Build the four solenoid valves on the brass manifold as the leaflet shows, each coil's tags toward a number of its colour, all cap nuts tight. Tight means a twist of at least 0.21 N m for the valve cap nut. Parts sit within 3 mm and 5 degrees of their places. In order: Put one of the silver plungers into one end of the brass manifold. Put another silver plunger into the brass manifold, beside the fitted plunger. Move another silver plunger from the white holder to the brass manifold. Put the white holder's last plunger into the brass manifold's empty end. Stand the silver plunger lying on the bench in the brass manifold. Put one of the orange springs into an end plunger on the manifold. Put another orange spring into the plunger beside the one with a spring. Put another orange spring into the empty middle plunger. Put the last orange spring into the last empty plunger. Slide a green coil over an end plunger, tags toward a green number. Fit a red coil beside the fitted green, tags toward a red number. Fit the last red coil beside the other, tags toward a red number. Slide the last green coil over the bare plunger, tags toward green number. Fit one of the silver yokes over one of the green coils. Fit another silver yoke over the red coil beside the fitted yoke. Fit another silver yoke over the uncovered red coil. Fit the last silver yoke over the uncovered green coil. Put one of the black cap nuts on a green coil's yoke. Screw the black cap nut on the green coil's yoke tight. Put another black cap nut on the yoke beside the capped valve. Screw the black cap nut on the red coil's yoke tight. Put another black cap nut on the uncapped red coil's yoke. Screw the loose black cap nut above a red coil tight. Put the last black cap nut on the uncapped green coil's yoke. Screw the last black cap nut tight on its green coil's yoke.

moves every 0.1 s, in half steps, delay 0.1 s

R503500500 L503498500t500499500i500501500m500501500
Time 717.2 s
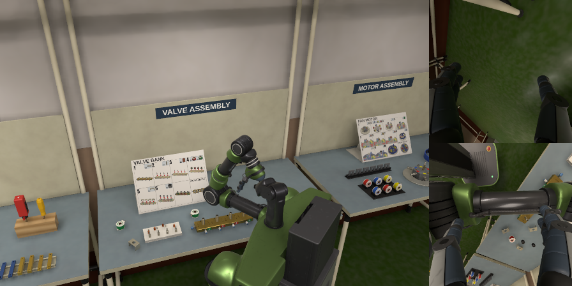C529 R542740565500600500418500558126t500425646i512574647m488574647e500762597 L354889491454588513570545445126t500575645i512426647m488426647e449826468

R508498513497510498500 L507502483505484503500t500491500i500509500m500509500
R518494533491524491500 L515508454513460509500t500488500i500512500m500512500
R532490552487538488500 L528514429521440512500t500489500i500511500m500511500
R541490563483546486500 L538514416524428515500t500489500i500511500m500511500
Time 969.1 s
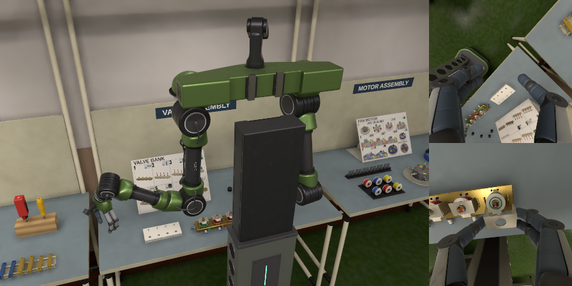C529 R539800620500600503596499529046t500469645i512532647m488532647e595724549 L388746522500600500421500561060t500539645i512462646m488462647e475728539

hold
R500502500
hold
hold
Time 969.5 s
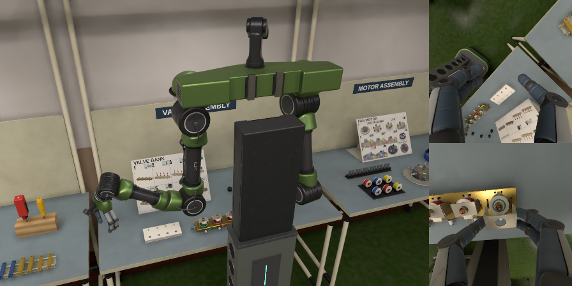C529 R538801620499600503595500531046t500469645i512532647m488532647e595724550 L388746522500600500421500561060t500539645i512462646m488462647e475728539

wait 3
R503500500
R504500501
hold
hold
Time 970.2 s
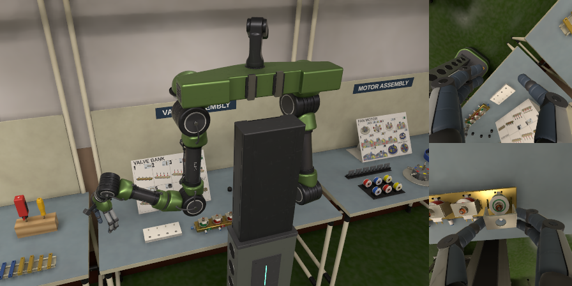C529 R538801620499600503595500531046t500469645i512532647m488532647e594724550 L388746522500600500421500561060t500539645i512462646m488462647e475728539

hold
R500500500
R499504502
R499508504
R499510504
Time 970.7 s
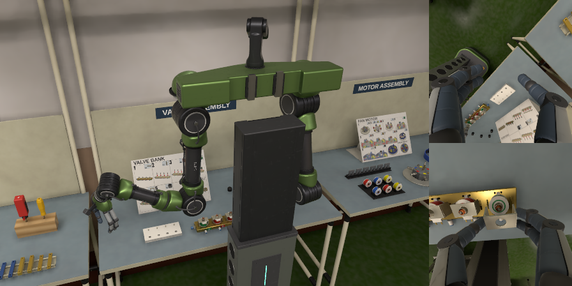C529 R538802621499600503595500531046t500469645i512532647m488532647e594725550 L388746522500600500421500561060t500539645i512462646m488462647e475728539

R499510504
R498510506
R498510506
R498512506
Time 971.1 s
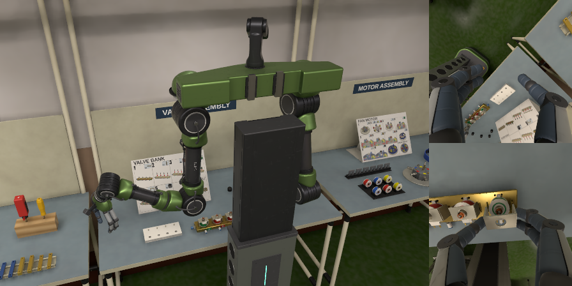C529 R537804622499600503595500531046t500469645i512532647m488532647e594725552 L388746522500600500421500561060t500539645i512462646m488462647e475728539

R499512504
R499510504500502500500
R498510503
R497510505
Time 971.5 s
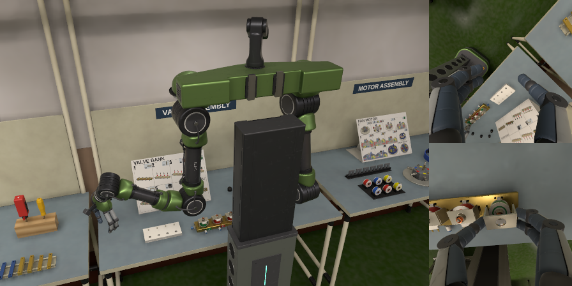C529 R537806623499600503595500530046t500469645i512532647m488532647e593725553 L388746522500600500421500561060t500539645i512462646m488462647e475728539

R499512504
R502512501
R504510498
R504510498
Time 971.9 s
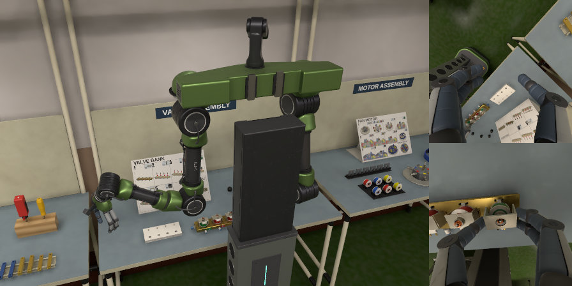C529 R537808623499600503595500530046t500469645i512532647m488532647e592726554 L388746522500600500421500561060t500539645i512462646m488462647e475728539

R503508500
R502506504
R501504506
R498502506
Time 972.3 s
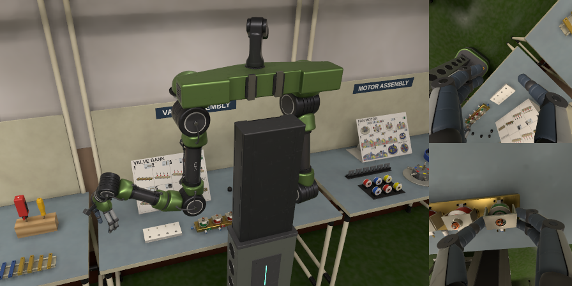C529 R537810623499600503595500530046t500469645i512532647m488532647e592726555 L388746522500600500421500561060t500539645i512462646m488462647e475728539

R497504505498500499500
R497504505494500498500
R497504505490500497500
R498506506483500496500
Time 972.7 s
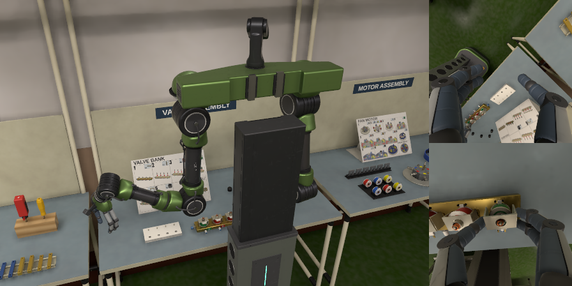C529 R536810623500600499595500530046t500469645i512532647m488532647e591726557 L388746522500600500421500561060t500539645i512462646m488462647e475728539

R501506506479500492500
R501504506476500493500t500524493i500477493m500476493
R502504504477500494500
R500504503482500494500
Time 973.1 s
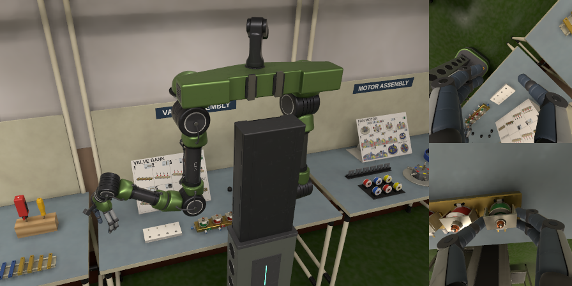C529 R536811624504599488595500530046t500468645i512531647m488532647e588727562 L388746522500600500421500561060t500539645i512462646m488462647e475728539

R502506501486500495500
R502508501
R500508500496500499500
hold
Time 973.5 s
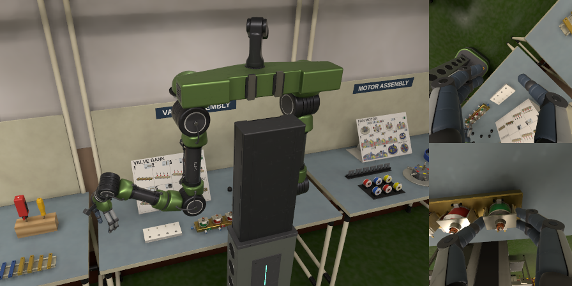C529 R537812624506598480595500530046t500468645i512531646m488531647e585728567 L388746522500600500421500561060t500539645i512462646m488462647e475728539

hold
R503500500
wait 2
Rt500516496i500486497m500486497
Rt500503500i500498500m500498500
Rt500499500i500501500m500501500
Rt500498500i500502500m500503500
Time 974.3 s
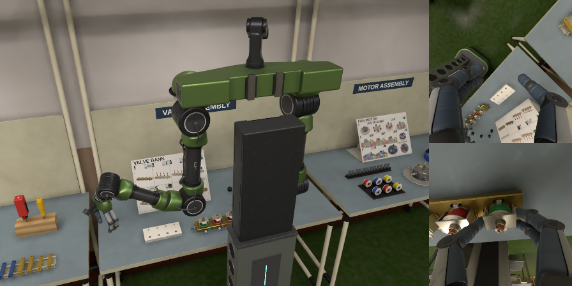C529 R537813624506598479595500530048t500467645i512532647m488532647e585728567 L388746522500600500421500561060t500539645i512462646m488462647e475728539

Rt500497500i500503500m500503500
Rt500496500i500505500m500505500
Rt500496500
hold
hold
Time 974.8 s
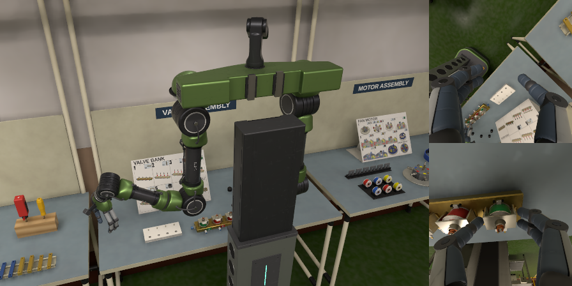C529 R537813624506598479595500530059t500461645i512538647m488538647e585728568 L388746522500600500421500561060t500539645i512462646m488462647e475728539

hold
R501496498
R501490498
R501480498
R501468498
R497462510500504500500
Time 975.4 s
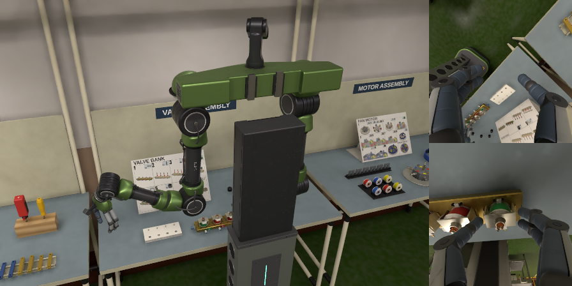C529 R537811624506598479595500530059t500461645i512538647m488538647e585728567 L388746522500600500421500561060t500539645i512462646m488462647e475728539

R489460539503512500500
R481464575506524502500
R473476613509538501500
R468490637512550501500
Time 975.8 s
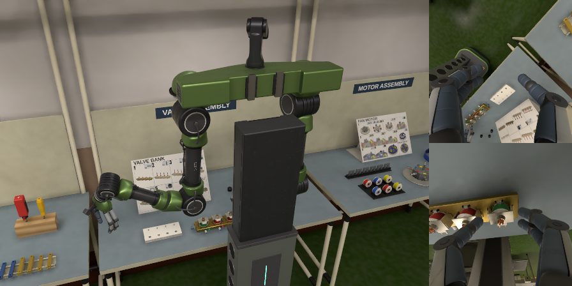C529 R534804632504598481598500521059t500461645i512538647m488538647e583728572 L388746522500600500421500561060t500539645i512462646m488462647e475728539

R462498653514558500500
R460500656517560500500
R459500657518562498500
R461504654517560497500
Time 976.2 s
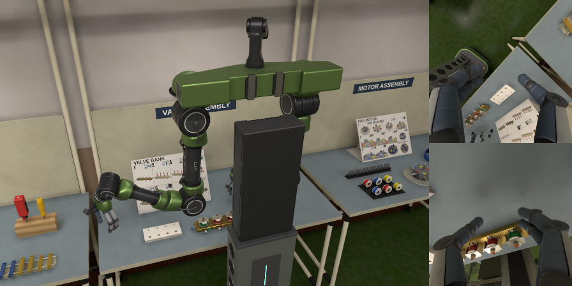C529 R527804659499599488599499486059t500461645i512538647m488538647e576727588 L388746522500600500421500561060t500539645i512462646m488462647e475728539

R463518648518558496500
R468534627515550496500
R478552585512538497500
R487556545510524497500
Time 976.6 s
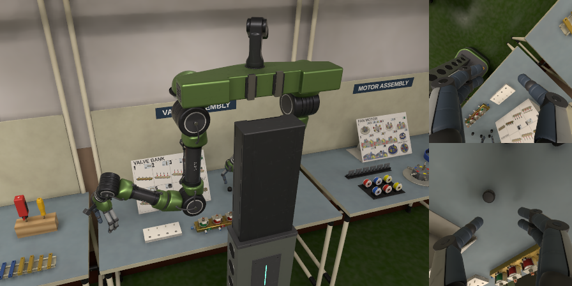C529 R521807682499600496590499457060t500461645i512538647m488538647e570723601 L388746522500600500421500561060t500539645i512462646m488462647e475728539

R497542515
R500520503
R501506498503502500500
hold
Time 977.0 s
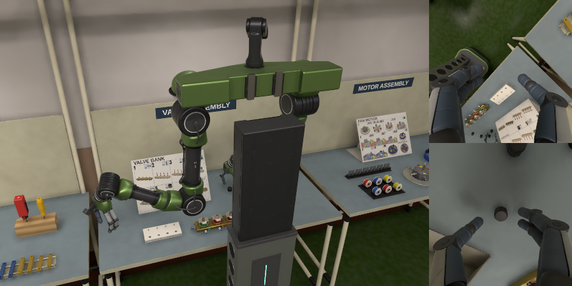C529 R520814689500600500585500447060t500461645i512538647m488538647e566720608 L388746522500600500421500561060t500539645i512462646m488462647e475728539

hold
hold
R501512496t500505500i500495500m500495500
R497524493
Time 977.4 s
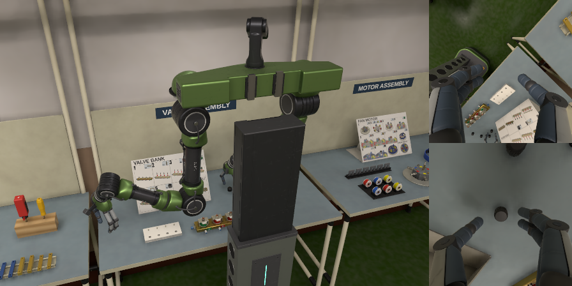C529 R519815688500600500585500447060t500461645i512538647m488538647e566720608 L388746522500600500421500561060t500539645i512462646m488462647e475728539

R497528493t500505500i500495500m500495500
R500524497t500505500i500495500m500495500
R502518497t500505500i500495500m500495500
R504512498t500502500i500498500m500498500
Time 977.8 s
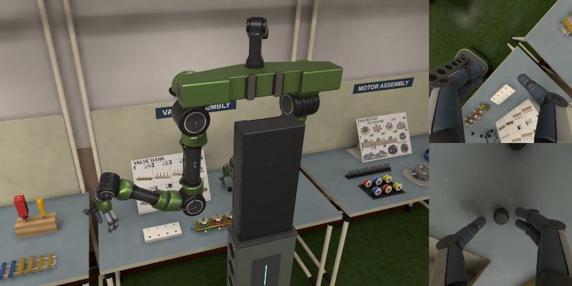C529 R519820688500600500585500447047t500467645i512532647m488532647e565718611 L388746522500600500421500561060t500539645i512462646m488462647e475728539

R503506500t500509498i500492498m500492498
Rt500503499i500497499m500497499
R501500498499500502500t500508498i500493498m500493498
Rt500497501i500502501m500502501
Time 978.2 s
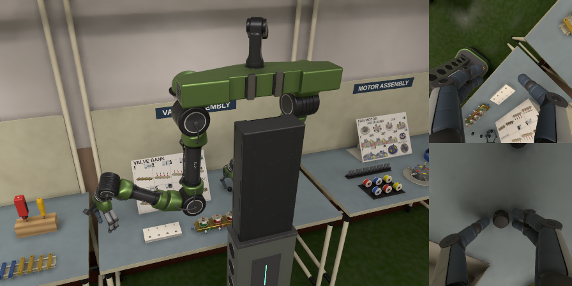C529 R519821688500600500585500447035t500474644i512526646m488526646e564718612 L388746522500600500421500561060t500539645i512462646m488462647e475728539

hold
hold
hold
hold
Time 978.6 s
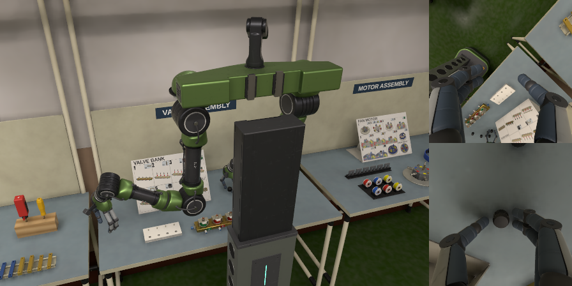C529 R519821688500600500585500447040t500471645i512528647m488528647e564718613 L388746522500600500421500561060t500539645i512462646m488462647e475728539

hold
R502498497
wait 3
Rt500504500i500496500m500495500
Ri500495500
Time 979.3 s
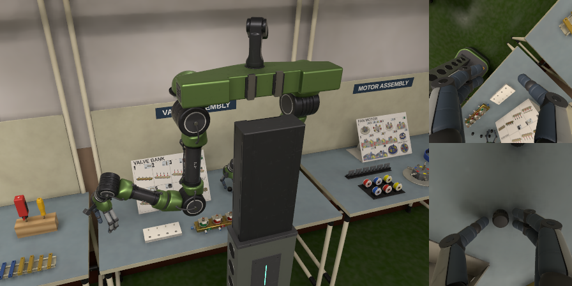C529 R519821688500600500585500447040t500471645i512528647m488528647e564718612 L388746522500600500421500561060t500539645i512462646m488462647e475728539

Rt500504500i500495500m500495500
Rt500504500i500495500m500495500
Rt500504500i500495500m500495500
Rt500504500i500495500m500495500
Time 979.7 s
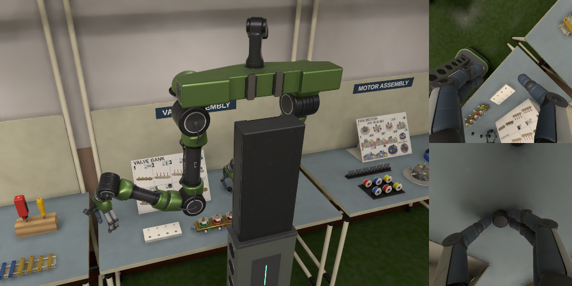C529 R519821688500600500585500447028t500476645i512522647m488522647e564718612 L388746522500600500421500561060t500539645i512462646m488462647e475728539

Rt500504500i500495500m500495500
Rt500504500i500495500m500495500
Rt500499500i500500499m500495500
Rm500494500
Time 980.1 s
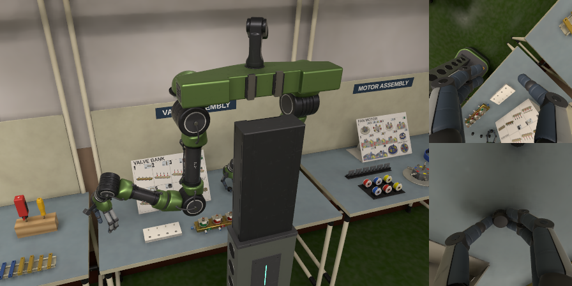C529 R519821688500600500585500447021t500479646i512518647m488516647e564718612 L388746522500600500421500561060t500539645i512462646m488462647e475728539

Rt500505498i500495498m500497498
Rt500515495i500489497m500493496
hold
Rt500514495i500488497m500491497
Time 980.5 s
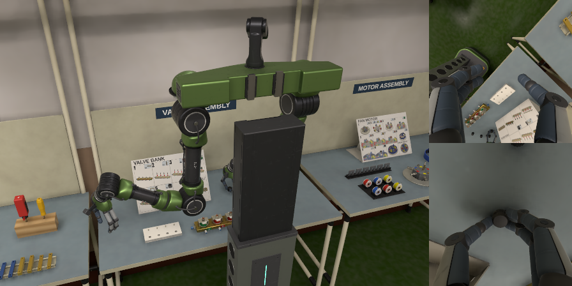C529 R519821688500600500585500447018t500480645i512518646m488514646e564718612 L388746522500600500421500561060t500539645i512462646m488462647e475728539

R501496498t500514495i500486496m500490497
R501488498t500514495i500486495m500489496
R501474496500496500500t500515495i500485495
R499444492503482500500t500515494i500485494
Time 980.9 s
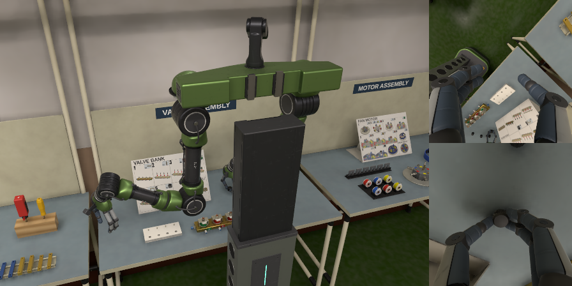C529 R519820688500600500585500447018t500481645i512518647m488514646e565718612 L388746522500600500421500561060t500539645i512462646m488462647e475728539

R496418482504466498500
R487406456507446497500t500517493i500484493m500488495
R478410428507432497500t500519493i500482493m500486495
R469432406507422497500t500519492i500481493m500486494
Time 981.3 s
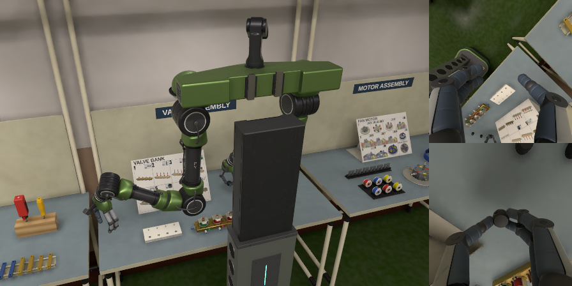C529 R517806683501600503595500468017t500481644i512518646m488514646e568722603 L388746522500600500421500561060t500539645i512462646m488462647e475728539

R464456398507420500500
R462480394507418500500
R464492396506418502500
R464498398506418502500
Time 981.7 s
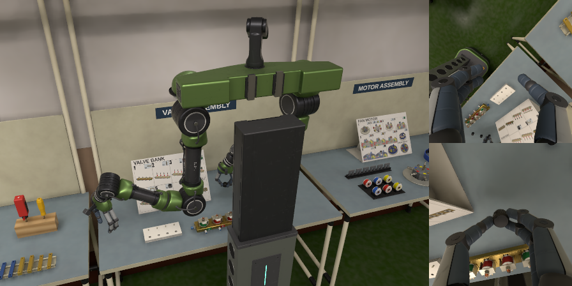C529 R511799666499600509599500516017t500481644i512518647m488514646e572726592 L388746522500600500421500561060t500539645i512462646m488462647e475728539

R463500400507418505500
R462500399507420505500
R462500399505420506500
R463502397505420506500
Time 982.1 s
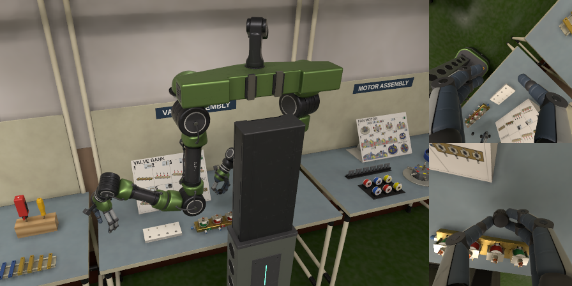C529 R504799648492599511579499561017t500481644i512518647m488514646e573727585 L388746522500600500421500561060t500539645i512462646m488462647e475728539

R462500399504418508500
R462500394501418508500
R463500390501420508500
R459502385501422508500
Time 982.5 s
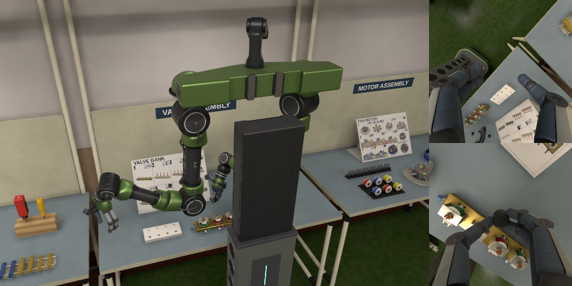C529 R496799630483598508540499592017t500481644i512518647m488514646e574727582 L388746522500600500421500561060t500539645i512462646m488462647e475728539

R458502387500424507500i500480492m500487495
R462506399498436506500
R469508419498452506500
R482508450498472503500
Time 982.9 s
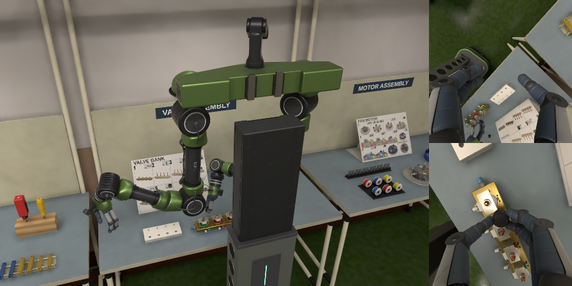C529 R489800611477597500498499600017t500481644i512518647m488514646e572727581 L388746522500600500421500561060t500539645i512462646m488462647e475728539

R492506477
hold
hold
R503500500
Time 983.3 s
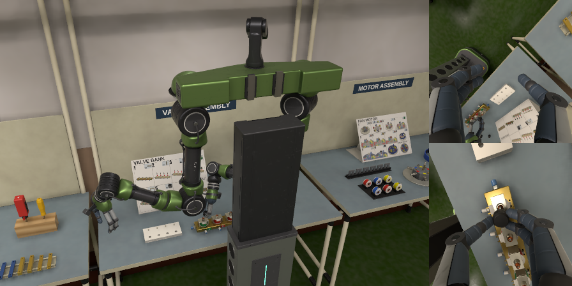C529 R487801606476597497489500599017t500481644i512518647m488514646e570727581 L388746522500600500421500561060t500539645i512462646m488462647e475728539

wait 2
R501500498
R497504498500500503500
R494508498
R494510498502500504500
R494508498502500504500t500518493i500479491
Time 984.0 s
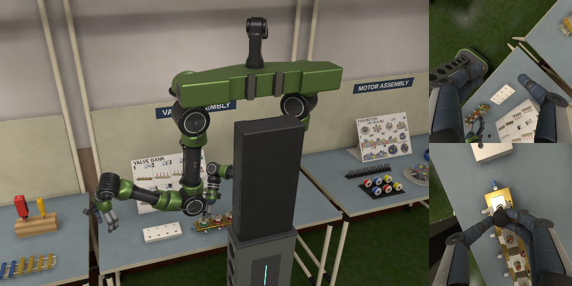C529 R486802606476597497489500599017t500481644i512518647m488514646e570727581 L388746522500600500421500561060t500539645i512462646m488462647e475728539

R494508498502500504500
R494510498501500506500
R495510497
R500510497
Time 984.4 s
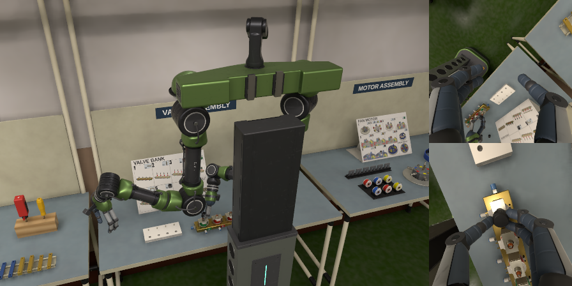C529 R484804606473596498489499599017t500481644i512518646m488514646e569727581 L388746522500600500421500561060t500539645i512462646m488462647e475728539

R503508500
R507510500
R504508501
R500506500
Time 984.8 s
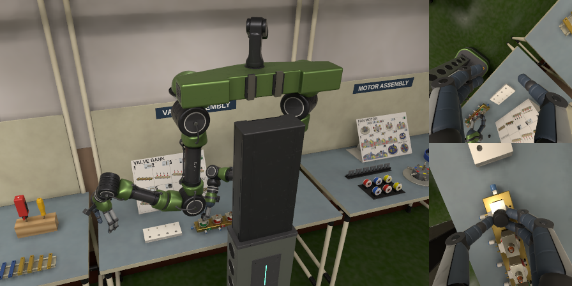C529 R484805606472596498489499599017t500481644i512518646m488514646e569727581 L388746522500600500421500561060t500539645i512462646m488462647e475728539

R496502499
R495502497501500498500
R496500495501500496500
R496498495501500491500
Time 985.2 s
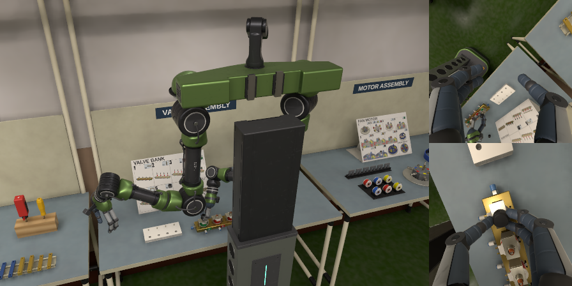C529 R484806606473596499489498599017t500481644i512518646m488514646e568727582 L388746522500600500421500561060t500539645i512462646m488462647e475728539

R496498495502500487500
R495498497502500480500
R494498498502500477500
R494498498503500475500
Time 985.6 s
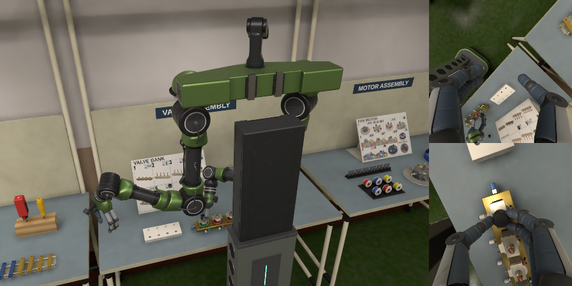C529 R484806606480598500489498599017t500481644i512518646m488514646e565726583 L388746522500600500421500561060t500539645i512462646m488462647e475728539

R496500499503500478500
R498500499502500484500i500479490m500488496
R500500497500500490500
hold
